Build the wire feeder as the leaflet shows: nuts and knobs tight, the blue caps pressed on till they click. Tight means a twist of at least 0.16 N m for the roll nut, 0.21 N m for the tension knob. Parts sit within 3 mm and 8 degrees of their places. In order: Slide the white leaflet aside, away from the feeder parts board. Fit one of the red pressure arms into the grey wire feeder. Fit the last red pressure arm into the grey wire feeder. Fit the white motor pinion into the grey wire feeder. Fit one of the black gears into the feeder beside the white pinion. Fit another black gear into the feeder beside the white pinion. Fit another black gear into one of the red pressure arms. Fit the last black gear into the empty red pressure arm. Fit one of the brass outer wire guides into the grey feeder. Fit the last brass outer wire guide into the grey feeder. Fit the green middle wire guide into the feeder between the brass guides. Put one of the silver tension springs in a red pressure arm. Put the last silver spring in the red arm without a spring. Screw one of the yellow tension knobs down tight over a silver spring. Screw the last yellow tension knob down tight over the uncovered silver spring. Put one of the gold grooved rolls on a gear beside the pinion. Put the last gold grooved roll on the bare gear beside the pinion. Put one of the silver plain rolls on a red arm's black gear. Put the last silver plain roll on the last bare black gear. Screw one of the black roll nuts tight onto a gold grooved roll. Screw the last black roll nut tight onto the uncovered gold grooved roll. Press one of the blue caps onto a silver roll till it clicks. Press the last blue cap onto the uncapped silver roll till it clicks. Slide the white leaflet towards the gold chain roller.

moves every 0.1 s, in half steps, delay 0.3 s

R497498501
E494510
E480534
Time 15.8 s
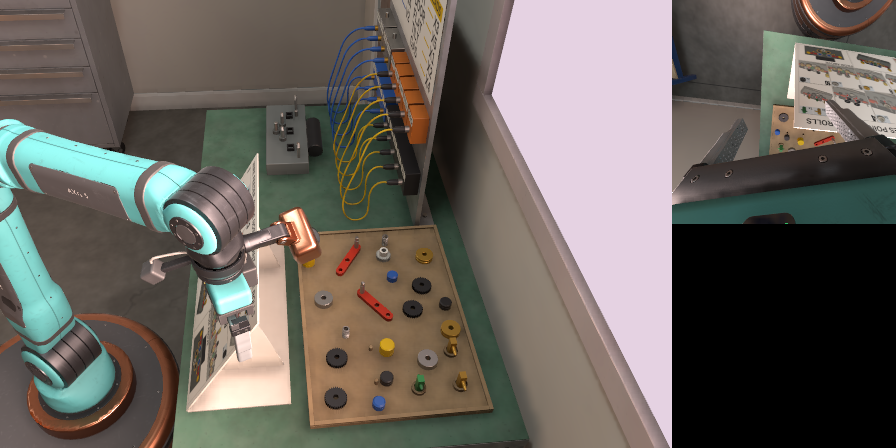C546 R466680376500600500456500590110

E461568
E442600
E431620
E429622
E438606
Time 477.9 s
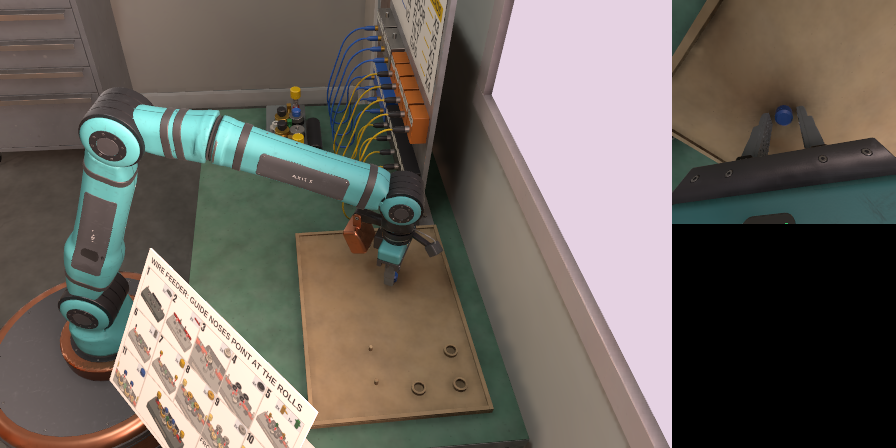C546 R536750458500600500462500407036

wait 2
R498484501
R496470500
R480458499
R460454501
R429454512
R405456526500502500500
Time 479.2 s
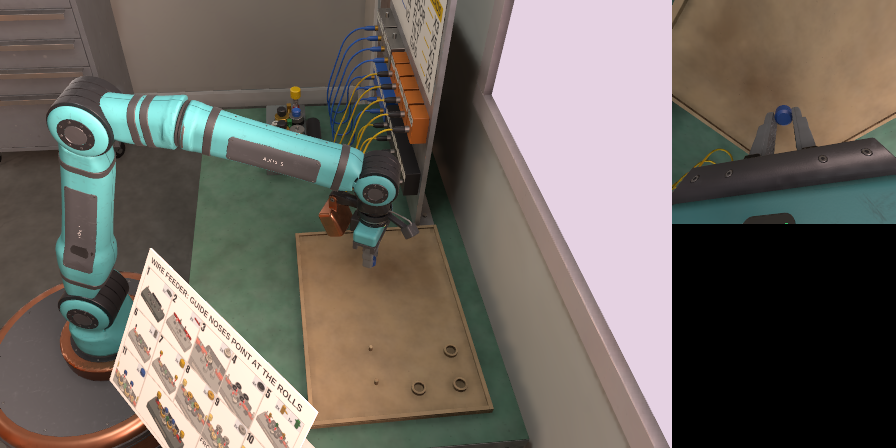C546 R521739462500600500461500408023

R419472604501508502500
R430472612502508499500
R438472616502508499500
R445472621502508499500
R452472623501508502500
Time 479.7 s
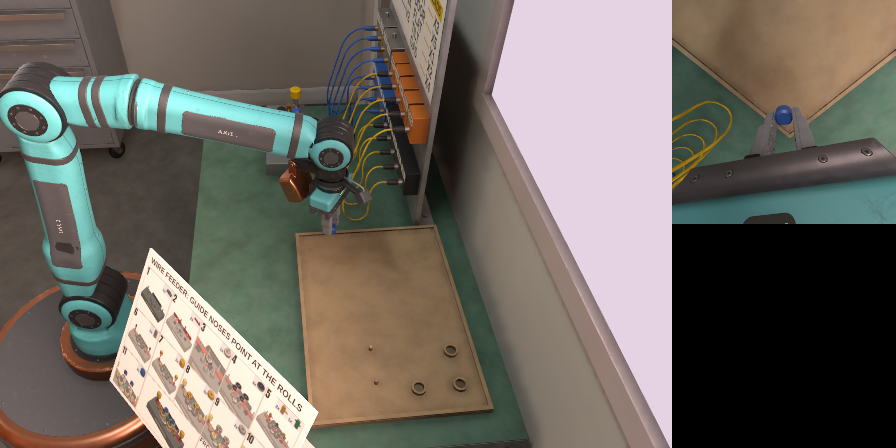C546 R501733481500600499455499411023

R460472627501508502500
R465472628503508501500
R470474631503506501500
R474472630503508501500
R479474630503508501500
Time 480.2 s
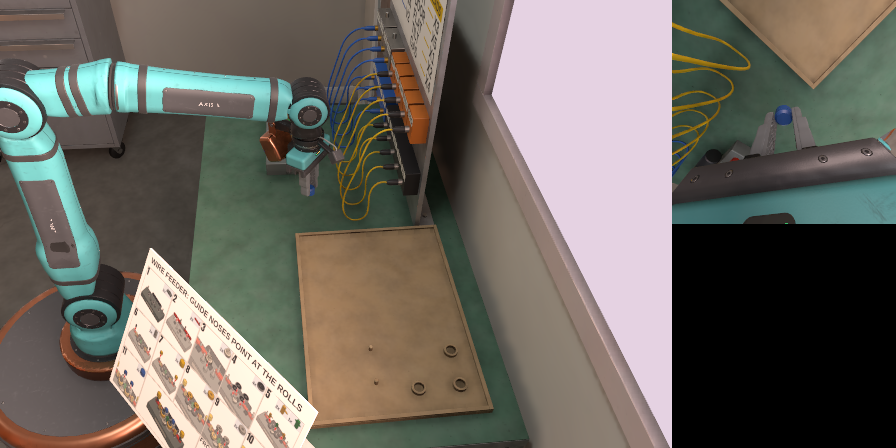C546 R489727507500600499449499414023

R481472630502508499500
R484474632502508499500
R485474633500508500500
R486474631501508502500
R485476631
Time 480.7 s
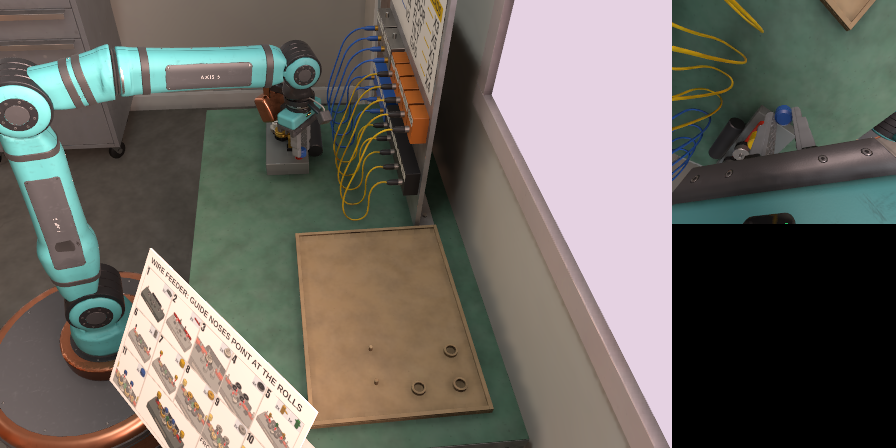C546 R484722535500600500444500417023

R484488621503504500500
R483504605
R487528572
R491546542
R496552515
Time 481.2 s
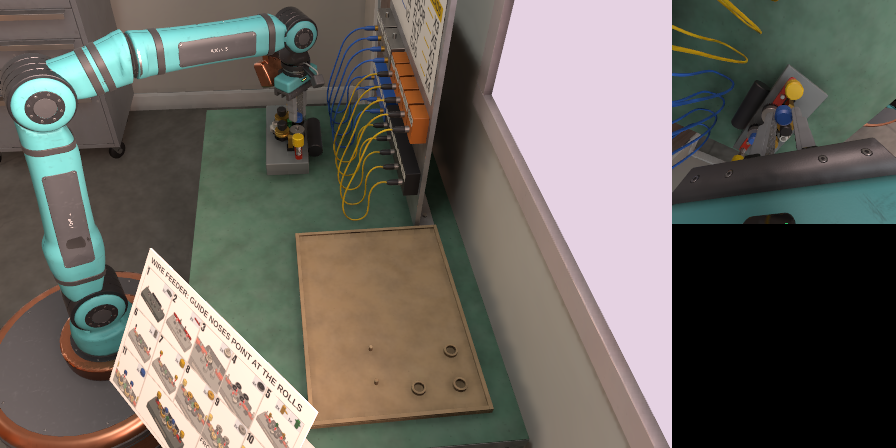C546 R480717564500600499440499420023

R498544504
R498526501
R499512498
hold
R499498498
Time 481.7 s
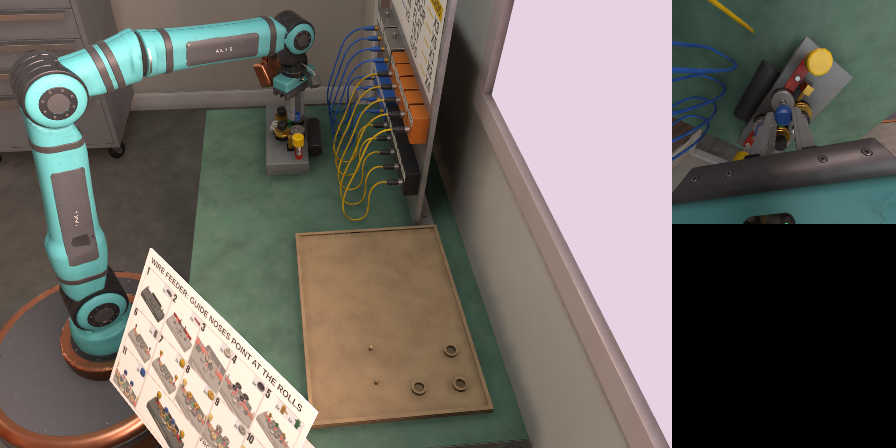C546 R478726574500600500440500420023

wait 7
R500498497
hold
hold
hold
R499506498
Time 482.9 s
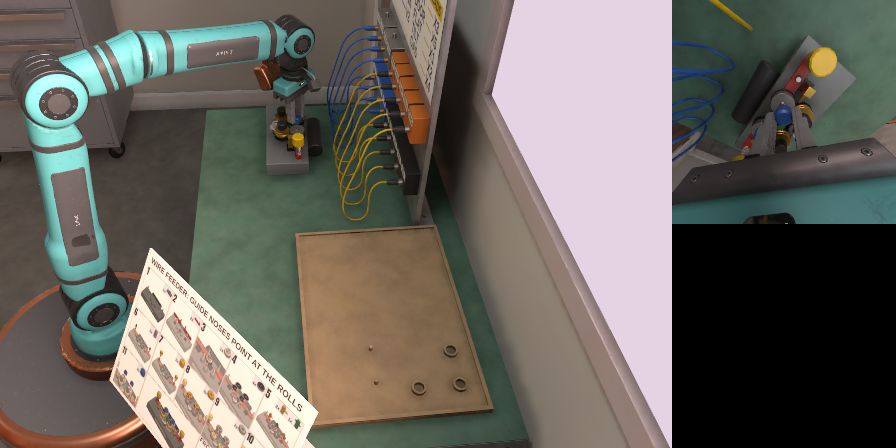C546 R479728574500600500440500420023

R500516500
R500522500
R500522500
R499520498
R499518498
R499518498
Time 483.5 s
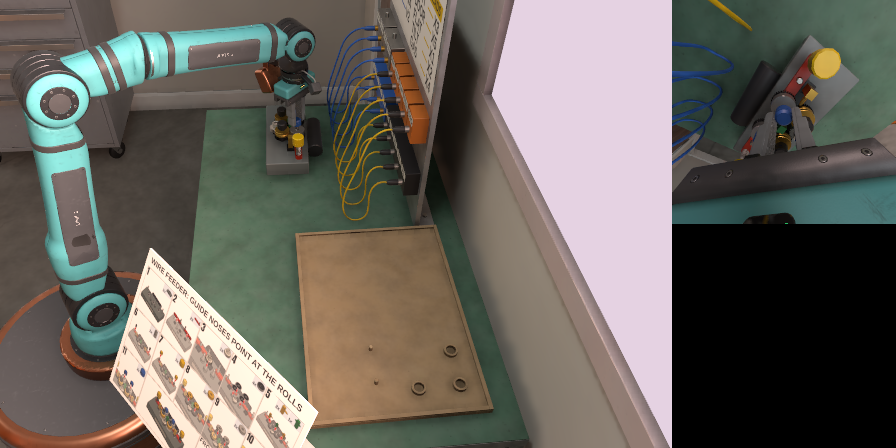C546 R479730574500600500440500420023

R499520498
R499522498
hold
hold
hold
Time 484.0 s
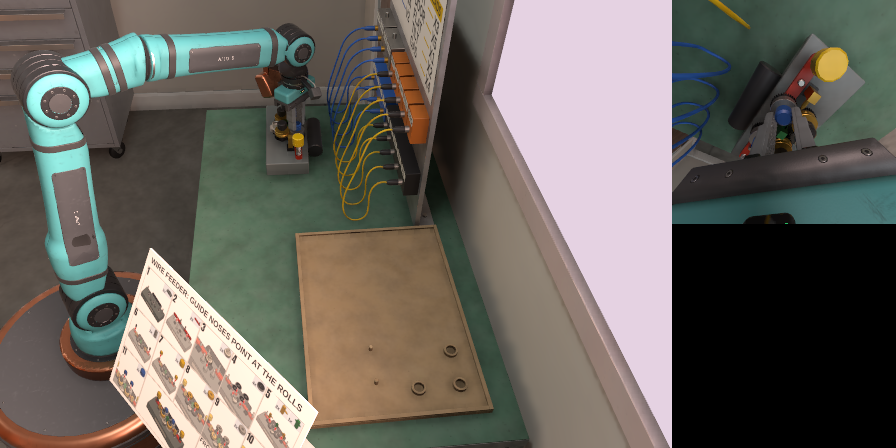C546 R479733574501600500440501420023

hold
R499504498
R499496498
R498494497
hold
hold
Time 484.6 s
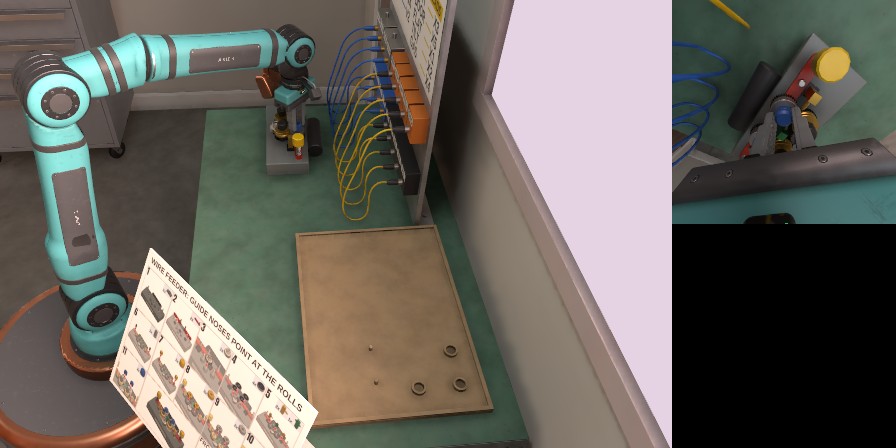C546 R479734574500600500440501420023

R498494497500502500510
R498494497500502500508
hold
hold
R500494500
R499478498
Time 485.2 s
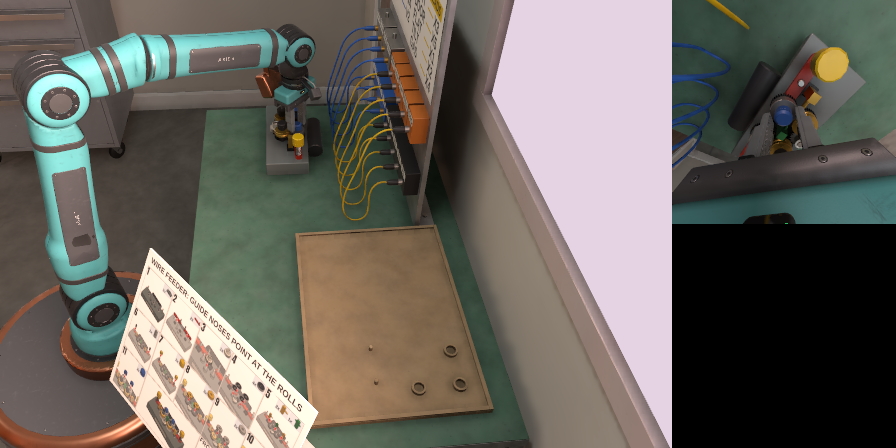C546 R479733573500600501439501421031

R498458494500500500525
R494440466500504500500
R493434435500510500500
R489440405500522500500
R488450389500534500500
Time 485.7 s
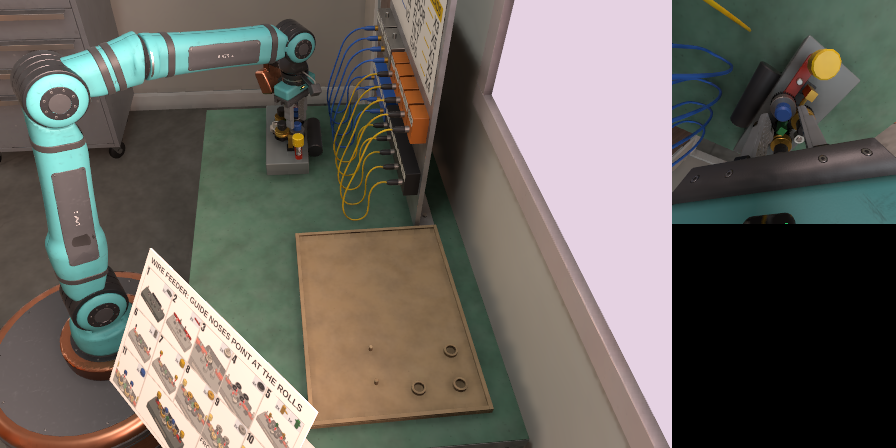C546 R479729573500600500439500421050

R489464393500544500500
R489472402500546500500
R491476411497548500500
R490476411497548500500
R491476412498548499500
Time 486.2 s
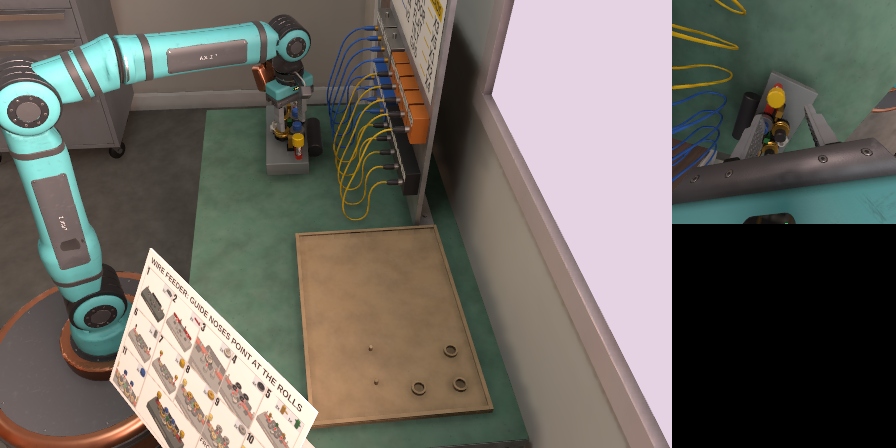C546 R477718553500600501423501436056

R489476414500546500500
R490476413500546500500
R491476413500548500500
R491476414498548499500
R491476414498548500500
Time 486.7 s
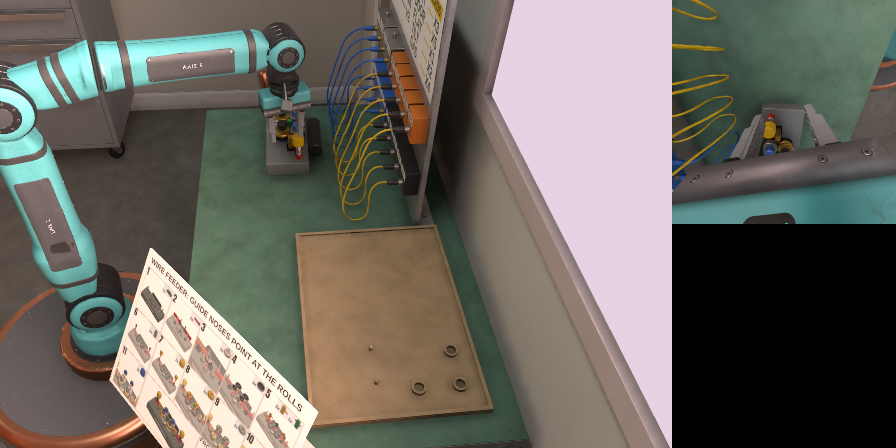C546 R475713533500600501405500467056

R490474416498546500500
R490476415498546500500
R490476414498546500500
R490476413500548500500
R490474415500548500500
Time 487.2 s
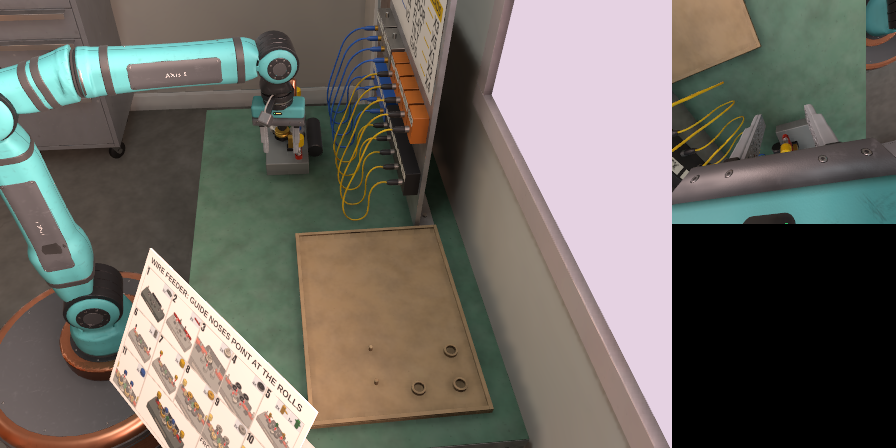C546 R473708514500600501400500503056

R489476414500548500500
R489476416498546501500
R490476414498546501500
R490476414497546499500
R491476414497548499500
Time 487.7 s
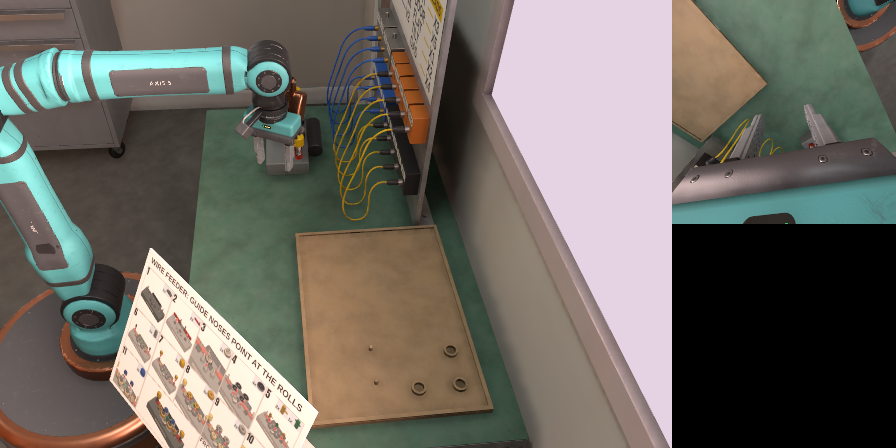C546 R472703495500600501408499539056

R489476414497548499500
R490476415500548500500
R489476416500546500500
R490474415500546500500
R488474415497546500500
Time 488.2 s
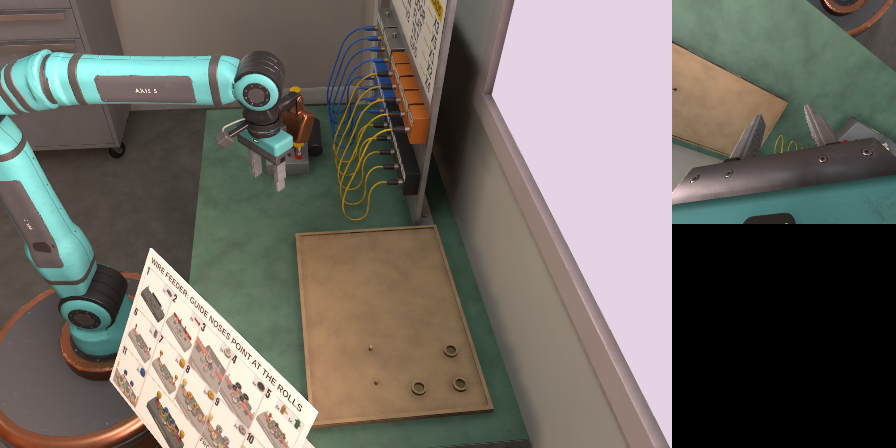C546 R470698476500600500428500569056

R489476413497548500500
R489476414497548501500
R490476414498548499500
R490476415498546499500
R491476415500546500500
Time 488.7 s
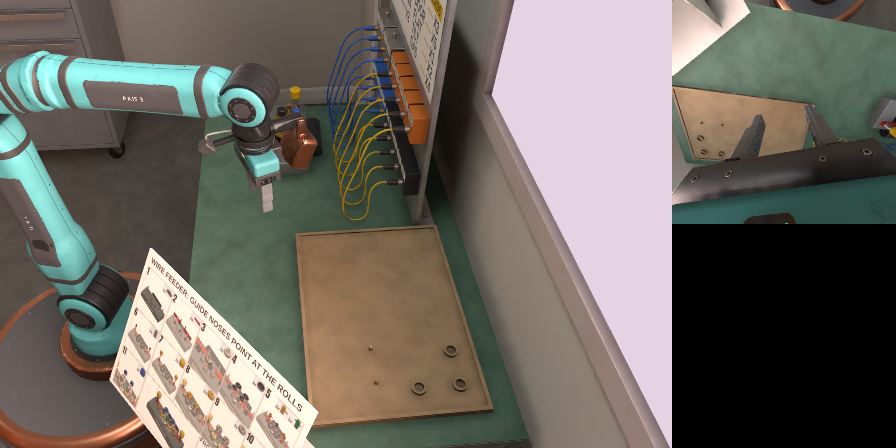C546 R468693458500600501458499591056

R491476415499546502500
R489476415500548502500
R489476414498548500500
R489476416498546500500
R489476416498546500500
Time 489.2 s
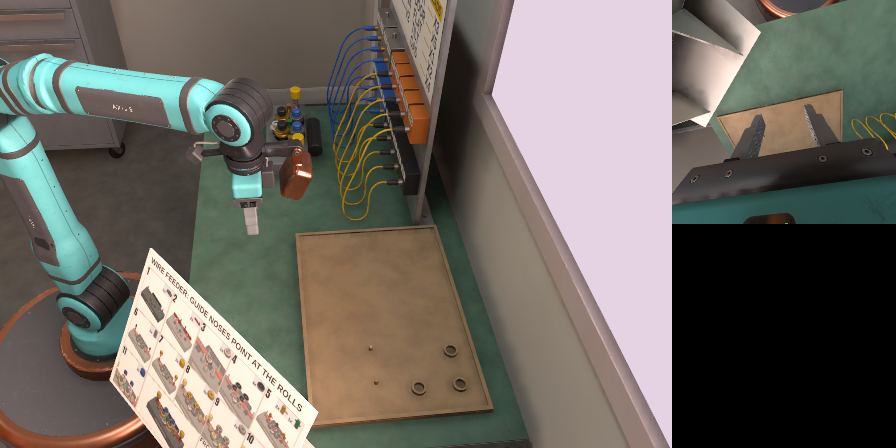C546 R466689439500600501493499600056

R489476417498546500500
R488476415498548500500
R490476416498548501500
R490476415498546501500
R489474413498546501500
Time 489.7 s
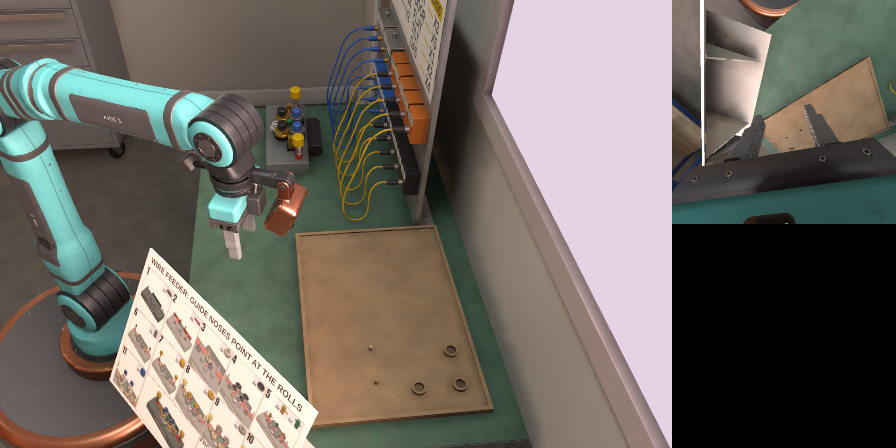C546 R464684420500600501529499596056

R486474404500546500500
R487472393500544500500
R487482392500534500500
R487492402498522501500
R490510430
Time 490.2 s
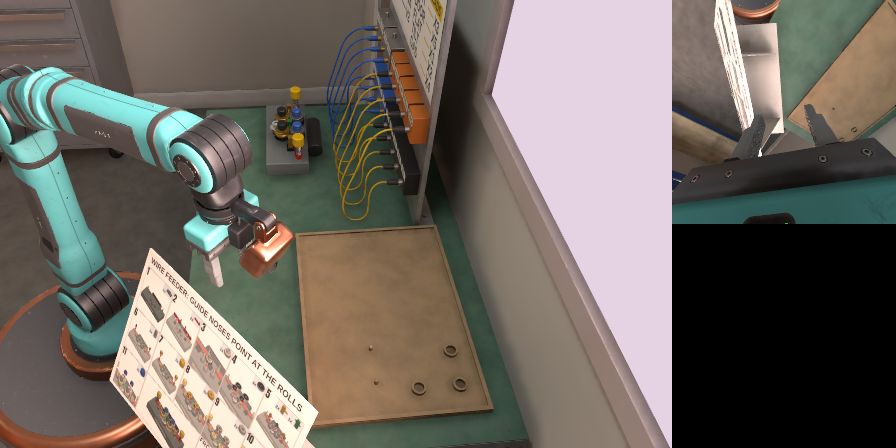C546 R463678400500600501561499579056

R493522459499504501500
R496520484
hold
R496500501499500499500
hold
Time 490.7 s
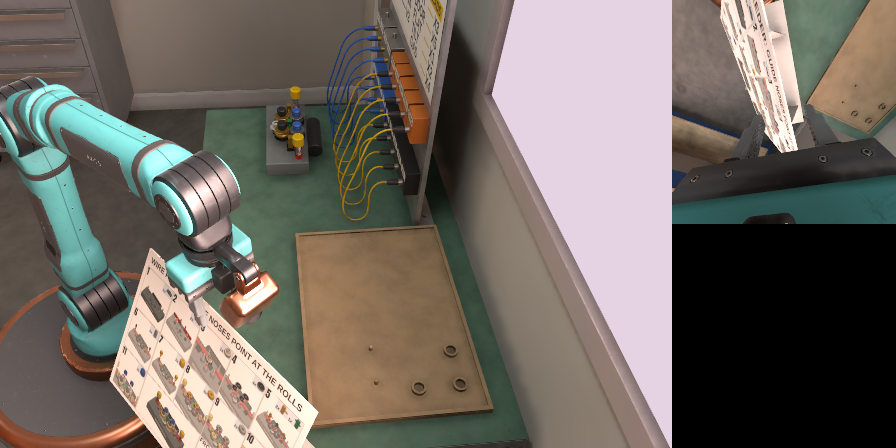C546 R461680382500600501571500570056

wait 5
R497498503
hold
hold
R496496501
hold
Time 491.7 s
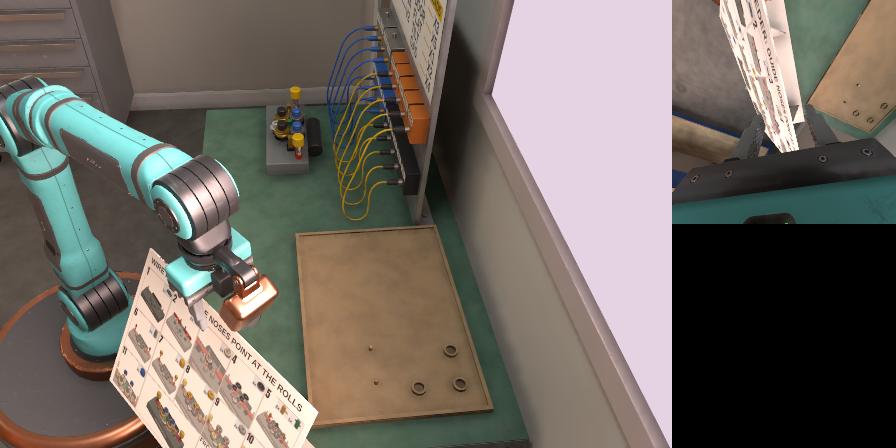C546 R461680382500600500571500570056

hold
R497514503
R496530504
R496548504
R496554504
R497548503
R497536500
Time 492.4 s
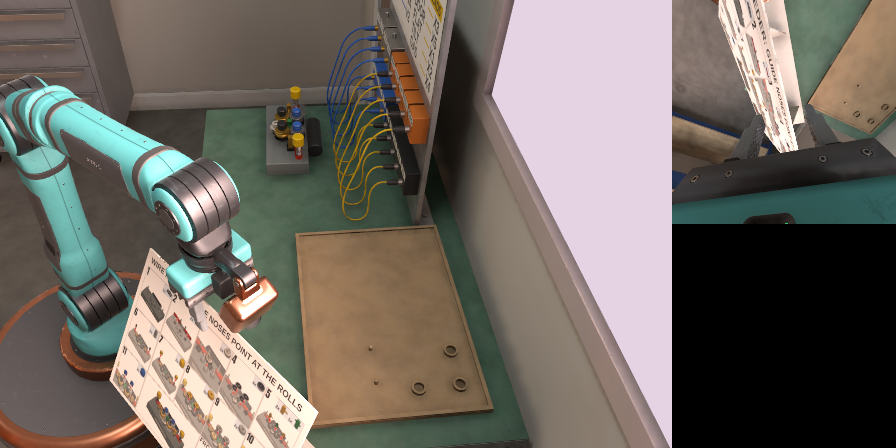C546 R461683383500600500571500570056

R497520500
hold
hold
hold
R497498500500500500460
